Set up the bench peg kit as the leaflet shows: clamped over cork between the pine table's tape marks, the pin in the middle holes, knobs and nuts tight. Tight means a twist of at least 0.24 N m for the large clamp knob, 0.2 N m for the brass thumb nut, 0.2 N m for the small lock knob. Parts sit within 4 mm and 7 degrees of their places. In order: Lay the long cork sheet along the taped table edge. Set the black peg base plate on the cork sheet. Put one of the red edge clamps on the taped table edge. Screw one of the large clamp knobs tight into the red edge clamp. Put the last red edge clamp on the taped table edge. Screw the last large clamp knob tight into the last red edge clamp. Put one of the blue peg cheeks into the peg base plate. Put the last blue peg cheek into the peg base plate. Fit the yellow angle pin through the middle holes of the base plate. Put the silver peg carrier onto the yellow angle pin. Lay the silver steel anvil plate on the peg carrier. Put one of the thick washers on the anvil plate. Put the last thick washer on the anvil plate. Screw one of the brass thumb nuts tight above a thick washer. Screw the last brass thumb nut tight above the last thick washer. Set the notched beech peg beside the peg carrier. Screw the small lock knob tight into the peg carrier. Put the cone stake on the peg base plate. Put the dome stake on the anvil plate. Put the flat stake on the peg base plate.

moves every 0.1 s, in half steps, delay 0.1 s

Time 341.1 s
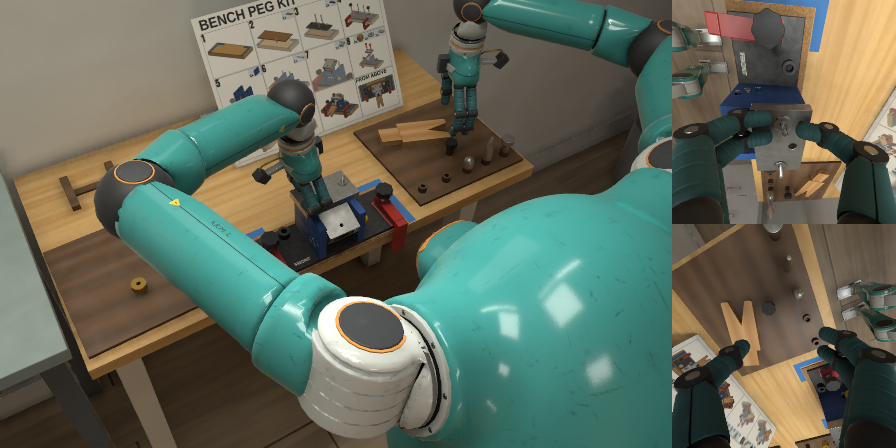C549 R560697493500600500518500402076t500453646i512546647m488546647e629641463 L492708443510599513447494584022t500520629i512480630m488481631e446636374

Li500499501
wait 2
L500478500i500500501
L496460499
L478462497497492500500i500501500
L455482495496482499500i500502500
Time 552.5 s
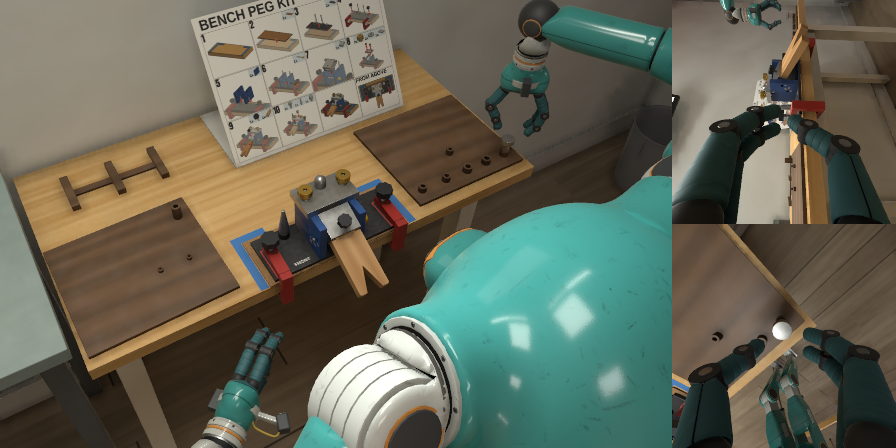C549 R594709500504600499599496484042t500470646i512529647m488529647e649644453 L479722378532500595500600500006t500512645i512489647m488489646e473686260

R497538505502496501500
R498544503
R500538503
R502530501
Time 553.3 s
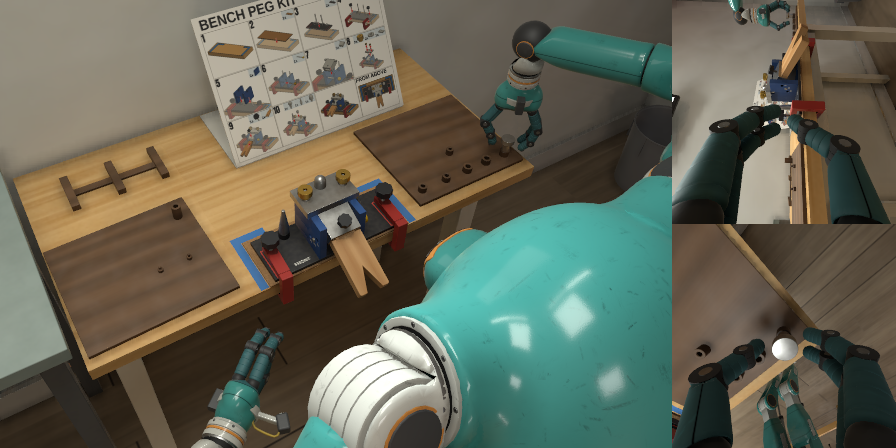C549 R594720501503600500599497485042t500470646i512529647m488529647e648649453 L479722378532500595500600500006t500512645i512489647m488489646e473686260

Rt500506500
Rt500506500i500495500m500494500
Rt500506500i500495500m500494500
Rt500506500i500495500m500495500
Rt500506500i500495500m500494500
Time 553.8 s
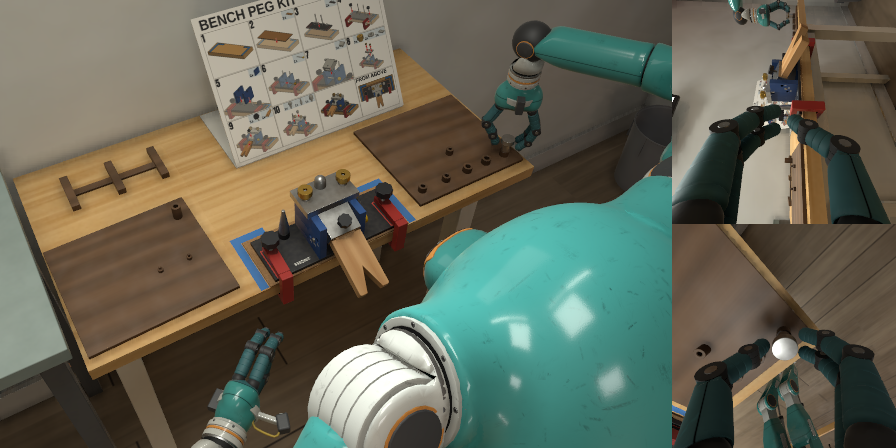C549 R594720501503600500599497485030t500476646i512523647m488523647e648649453 L479722378532500595500600500006t500512645i512489647m488489646e473686260

Rt500506500i500495500m500494500
Rt500500499i500495500m500494500
Rt500502499i500499499m500498499
Rt500508497i500496498m500495498
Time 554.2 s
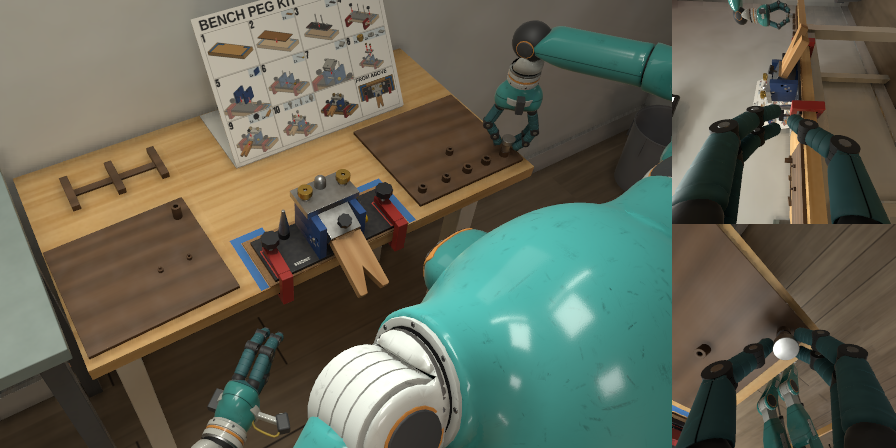C549 R594720501503600500599497485021t500480646i512519647m488518647e648649453 L479722378532500595500600500006t500512645i512489647m488489646e473686260

Rt500515495i500493497m500493497
Rt500517494i500490497m500489496
R500500500
R500496500i500489497m500488496
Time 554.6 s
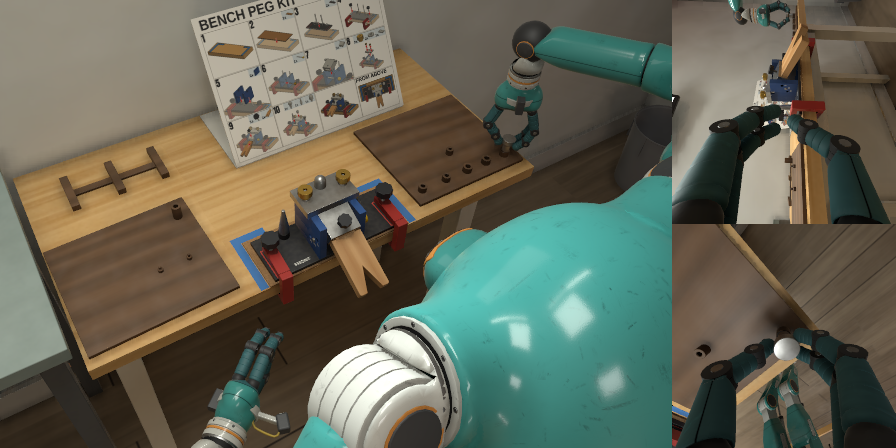C549 R594720501503600500599497485019t500482645i512519646m488518647e648649453 L479722378532500595500600500006t500512645i512489647m488489646e473686260

R498474499i500489496
R492452497499496502500t500513495
R480452491499482502500
R467462484498462499500
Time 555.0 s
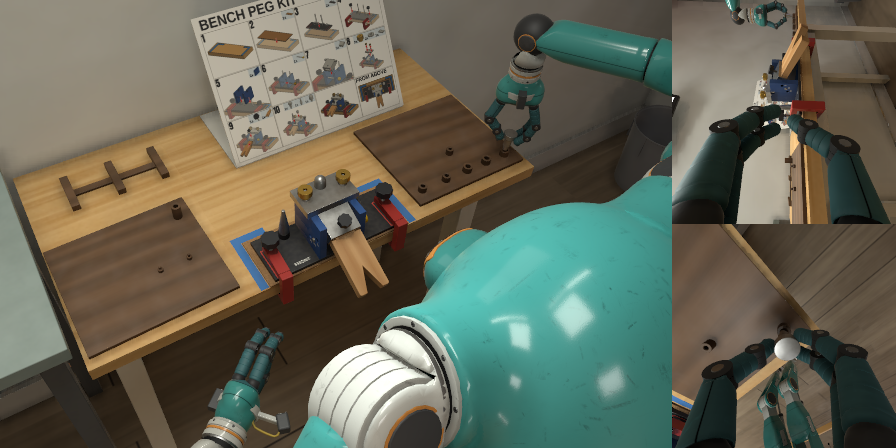C549 R593715501503600499599497486018t500483645i512518646m488518647e648647453 L479722378532500595500600500006t500512645i512489647m488489646e473686260

R464474482497432500500
R463478483496406502500
R459480481494396501500e480492511
R455478478496394499500e476490513
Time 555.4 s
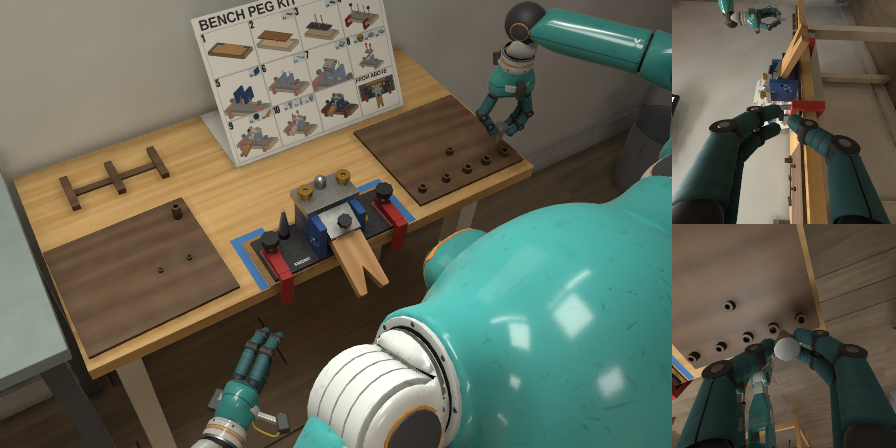C549 R587709498502600499597498525018t500483645i512518646m488518647e646646454 L479722378532500595500600500006t500512645i512489647m488489646e473686260

R453476476497396500500
R449474476496394502500
R449476476494394501500
R448478473494394501500
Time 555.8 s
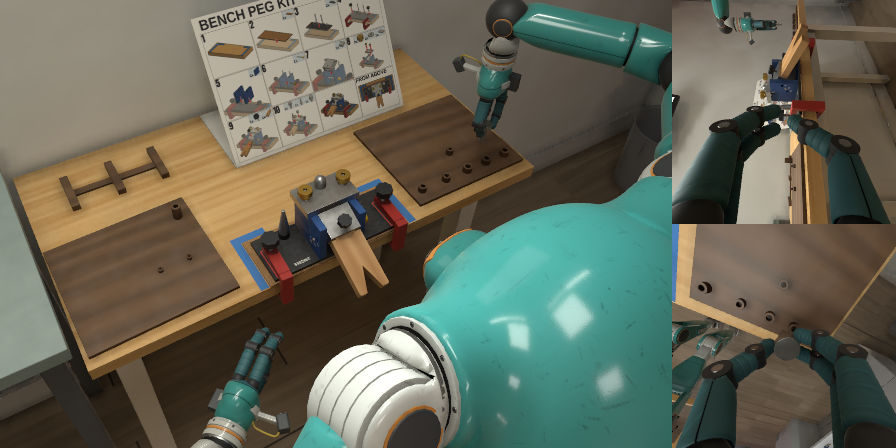C549 R576704492503600499541500591018t500483645i512518646m488518647e640644457 L479722378532500595500600500006t500512645i512489647m488489646e473686260

R450478474496394502500
R449480476496394502500
R449484476496394502500e460494511
R449488476496394502500e461494509
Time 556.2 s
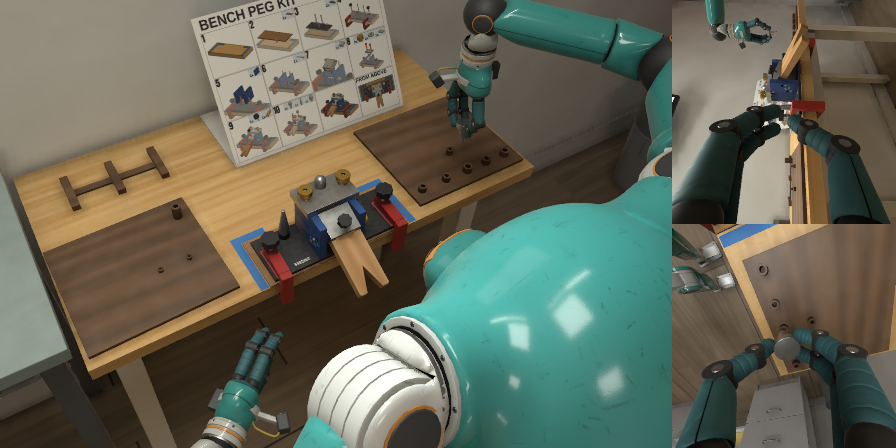C549 R566699487503600499472502596018t500483645i512518646m488518647e632645460 L479722378532500595500600500006t500512645i512489647m488489646e473686260

R447488475496394502500e460498508
R448492473496394502500e457502509
R447494475496394502500e455502508
R445498473496394502500e454502506
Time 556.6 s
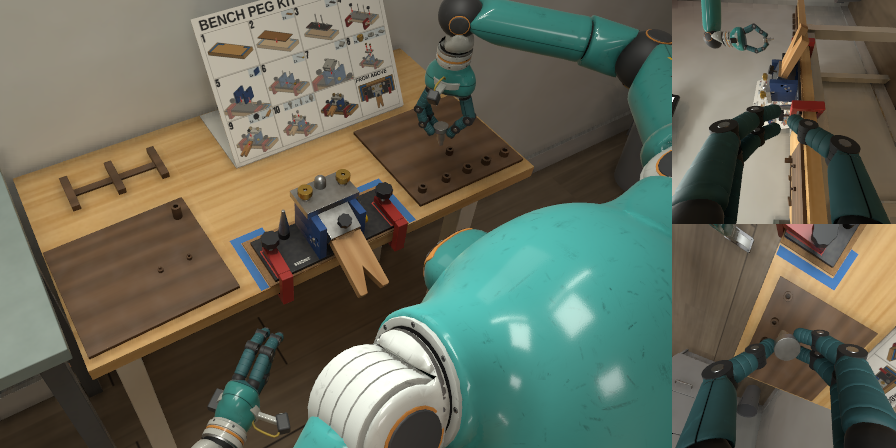C549 R554697481502600498412503547018t500483645i512518646m488518647e624644462 L479722378532500595500600500006t500512645i512489647m488489646e473686260

R445500473496396502500
R446504472496396502500
R445506473496394502500
R445508473496394502500
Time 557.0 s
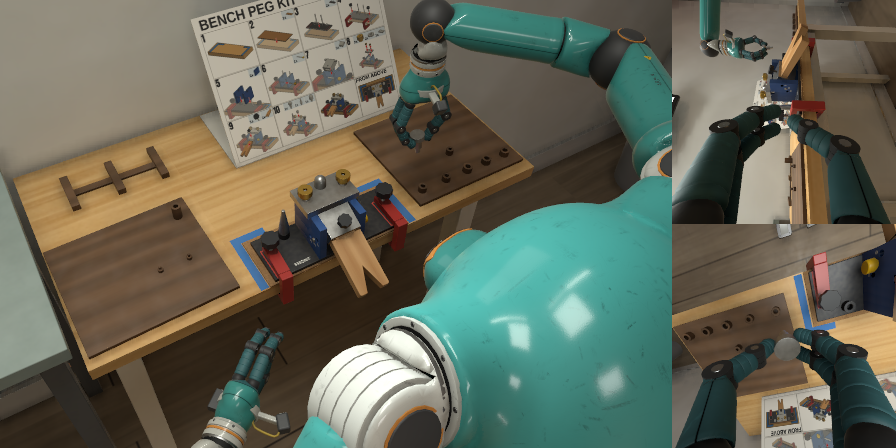C549 R541697474502600498409501460018t500483645i512518646m488518647e613645463 L479722378532500595500600500006t500512645i512489647m488489646e473686260

R445510473498394503500
R447510475498394503500
R450510474498394503500e455498495
R453512476496394502500e457498494
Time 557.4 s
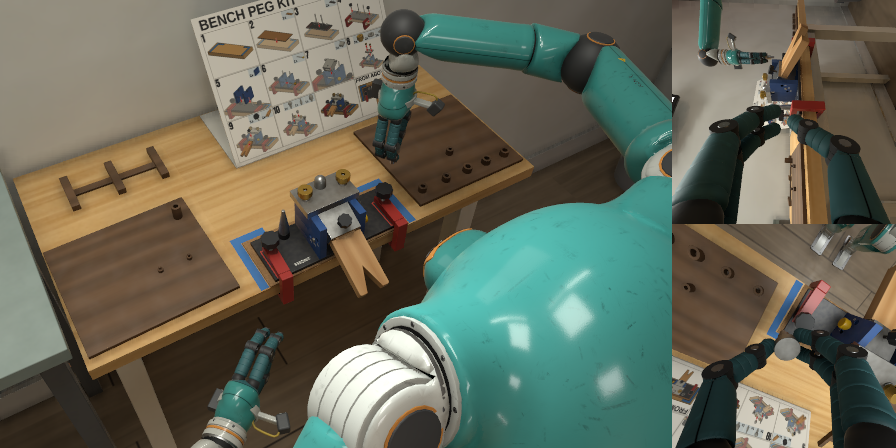C549 R529699469503600498466499406018t500483645i512518646m488518647e602646462 L479722378532500595500600500006t500512645i512489647m488489646e473686260

R459514478496394502500e460500494
R462518481496400502500
R464520482498426503500
R466532483499458502500
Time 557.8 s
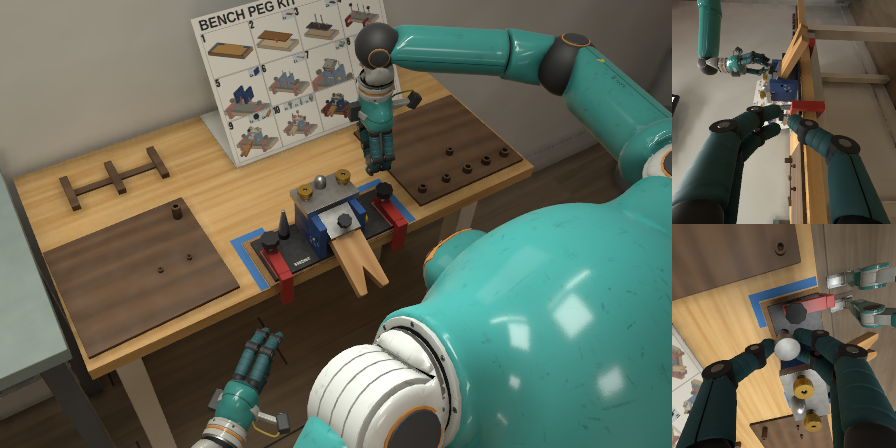C549 R520702464503600497542496409018t500483645i512518646m488518647e593646461 L479722378532500595500600500006t500512645i512489647m488489646e473686260

R476546488499482502500
R489552495
R500534500
R501510498
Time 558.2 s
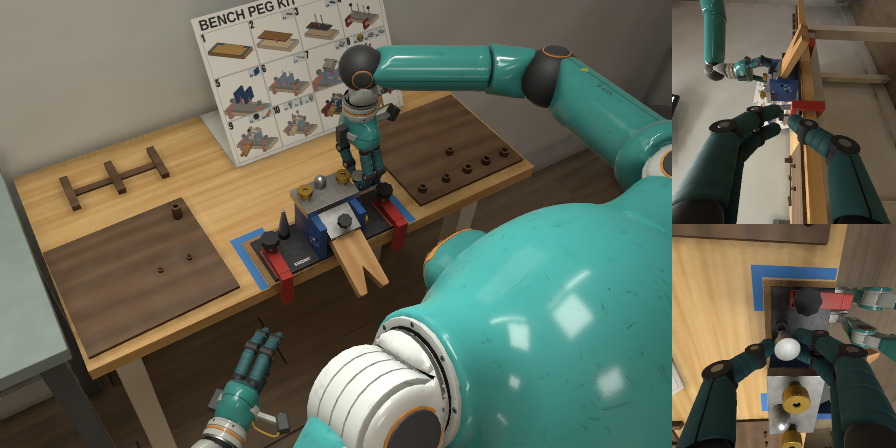C549 R514710461503600497559496419018t500483645i512518646m488518647e588651459 L479722378532500595500600500006t500512645i512489647m488489646e473686260

R500500500
hold
hold
R499502502496500499500
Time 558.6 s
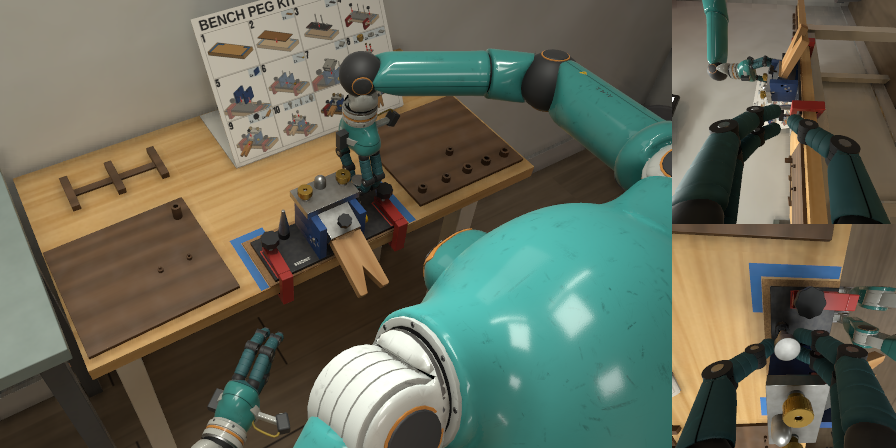C549 R514713461502600497559496419018t500483645i512518646m488518647e588652458 L479722378532500595500600500006t500512645i512489647m488489646e473686260

R498506503492500497500
R496508502491500496500
R496508502494500498500m500487495
R499508502
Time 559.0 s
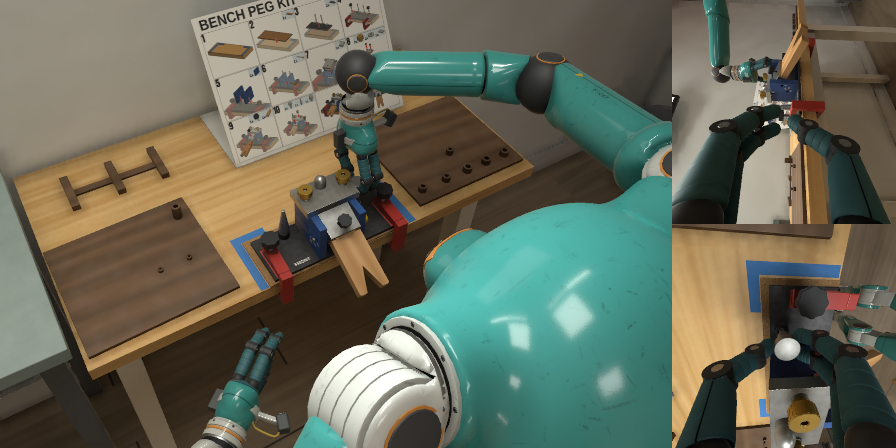C549 R514714462504600491559491420018t500483645i512518646m488518647e586653458 L479722378532500595500600500006t500512645i512489647m488489646e473686260

R500510500498500499500
R500510500
R500510500500500500500
R502510501
